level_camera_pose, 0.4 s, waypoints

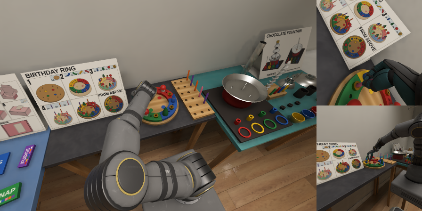R -107 519 436, 3 100 7, -55 -4 83, 0, tips 14 35 104, 18 44 104, 3 50 105. Base. Camera 616, 0 78 63, 100 0 0
R473630359503600507445496583000t500500500i500500500m500500500 B500500500

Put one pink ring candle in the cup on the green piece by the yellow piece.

R473630359503600507445496583017t499488500i500512501m500509500
